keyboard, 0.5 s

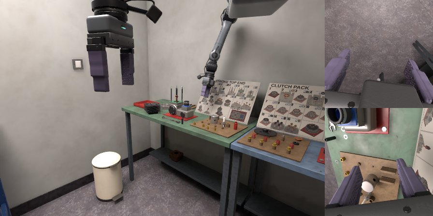R 306 236 1249, -24 94 -22, 56 33 76, 58. L -100 41 380, 0 100 0, 30 0 95, 94. Base. Camera 403, 0 25 97, 100 1 0

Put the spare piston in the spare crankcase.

R> d31 f56 s102 i5 e43 l17
